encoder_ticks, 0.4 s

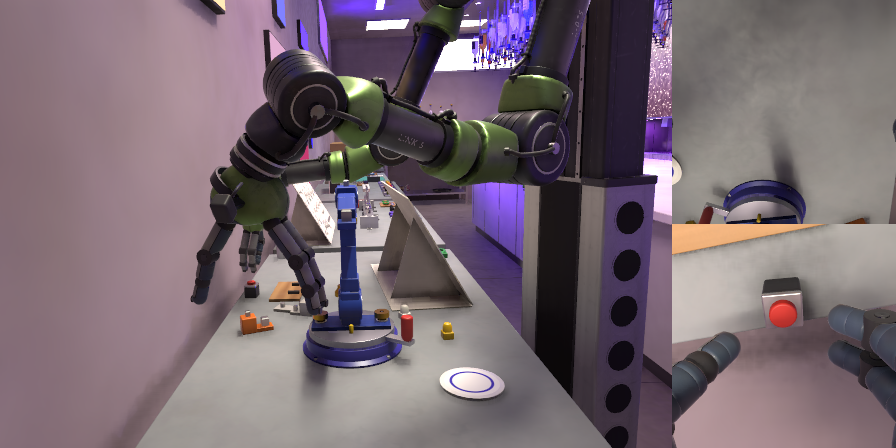R joints 11 16 68 -40 -88 -74, 550 -390 93, 11 -5 -99, 39 92 0, 51, tips 0 -35 145, 12 33 147, -12 33 147. L joints 16 16 93 28 -80 136, 601 320 233, 0 0 -100, 86 -50 0, 126, tips 0 75 145, 12 -74 147, -12 -74 147. Torso joints 842. Base. Camera 643 881 415, -24 -95 -18, -97 25 -4
2177,2234,2827,1588,1045,1211,51,0,-35,145,12,33,147,-12,33,147,2234,2231,3103,2370,1137,3591,126,0,75,145,12,-74,147,-12,-74,147,842,0,0,2048

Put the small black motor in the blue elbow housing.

2178,2251,2762,1587,1084,1243,51,0,-35,145,12,34,147,-12,33,147,2234,2230,3104,2370,1137,3591,126,0,75,145,12,-74,147,-12,-74,147,842,0,0,2048
